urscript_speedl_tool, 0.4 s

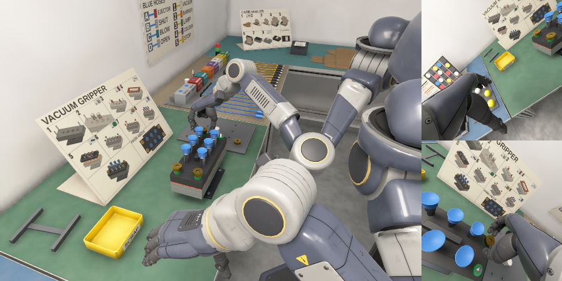R -23 475 746, 1 100 -1, -93 1 37, 35, tips 15 21 125, 24 72 125, 7 72 125, -10 40 66, -22 39 59. L -29 411 247, 0 100 0, 92 0 -39, 96, tips 15 12 123, 21 -106 124, 4 -106 125, -13 -107 122, -28 -104 102. Base. Camera 1411, 0 57 82, 100 0 0

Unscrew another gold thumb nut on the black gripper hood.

speedl(in_tool([0.001, 0.003, -0.001, -0.02, -0.02, 1.69]), a=5) # right
rq_move(162) # right
set_thumb([0.000, 0.000, 0.000]) # right
set_index([0.000, 0.000, 0.000]) # right
set_middle([0.000, 0.000, 0.000]) # right
set_ring([0.000, 0.000, 0.000]) # right
set_little([0.000, 0.000, 0.000]) # right
speedl(in_tool([0.000, 0.000, 0.000, 0.00, 0.00, 0.00]), a=5) # left
rq_move(0) # left
set_thumb([0.000, 0.000, 0.000]) # left
set_index([0.000, 0.000, 0.000]) # left
set_middle([0.000, 0.000, 0.000]) # left
set_ring([0.000, 0.000, 0.000]) # left
set_little([0.000, 0.000, 0.000]) # left
set_base([0.000, 0.000, 0.000])
